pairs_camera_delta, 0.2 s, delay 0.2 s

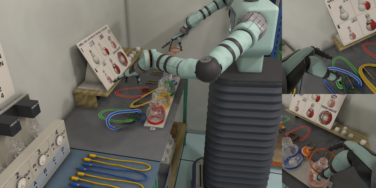R 233 -298 1849, 1 100 2, -96 1 28, 81, tips 8 4 106, 22 82 106, 4 132 82. L -41 -54 1340, 9 64 77, 99 5 -15, 79, tips 17 -10 107, 22 -74 108, 4 -129 85. Base. Camera 1596, -5 -88 -47

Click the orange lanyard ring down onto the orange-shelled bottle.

R: position x=+0 y=+0 z=+0 grip=-5 thumb thumb_x=+2 thumb_y=+7 thumb_z=+1 index index_x=-1 index_y=-6 index_z=+2 middle middle_x=+0 middle_y=+0 middle_z=+0 | L: position x=+0 y=+0 z=+0 grip=-1 thumb thumb_x=+0 thumb_y=+0 thumb_z=+0 index index_x=+0 index_y=+0 index_z=+0 | base forward=+0 left=+0 turn_left=+0.0
